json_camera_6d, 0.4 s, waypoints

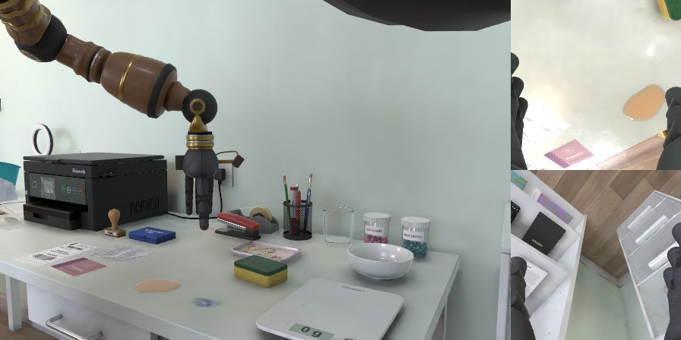R 357 37 148, 0 99 10, -21 -10 97, 126, tips 0 -75 145, 23 74 147, 0 74 147, -23 74 147. L -118 98 869, 0 99 10, 21 10 -97, 126, tips 0 76 145, 23 -74 147, 0 -74 147, -23 -74 147. Camera 298, 0 -99 -10
{"right": {"position": [0.357, 0.037, 0.148], "rotation": [-0.978, 0.024, -0.208, -0.209, -0.098, 0.973], "gripper": 0.126, "thumb": [0.000, -0.075, 0.145], "index": [0.023, 0.074, 0.147], "middle": [0.000, 0.074, 0.147], "ring": [-0.023, 0.074, 0.147]}, "left": {"position": [-0.118, 0.098, 0.869], "rotation": [0.978, -0.023, 0.207, 0.208, 0.098, -0.973], "gripper": 0.126, "thumb": [0.000, 0.076, 0.145], "index": [0.023, -0.074, 0.147], "middle": [0.000, -0.074, 0.147], "ring": [-0.023, -0.074, 0.147]}}

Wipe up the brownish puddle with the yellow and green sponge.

{"right": {"position": [0.357, 0.037, 0.148], "rotation": [-0.978, 0.024, -0.207, -0.209, -0.098, 0.973], "gripper": 0.126, "thumb": [0.000, -0.075, 0.145], "index": [0.023, 0.074, 0.147], "middle": [0.000, 0.074, 0.147], "ring": [-0.023, 0.074, 0.147]}, "left": {"position": [-0.108, 0.101, 0.863], "rotation": [0.997, -0.010, 0.078, 0.079, 0.099, -0.992], "gripper": 0.119, "thumb": [0.000, 0.067, 0.147], "index": [0.023, -0.072, 0.148], "middle": [0.000, -0.072, 0.148], "ring": [-0.023, -0.072, 0.148]}}
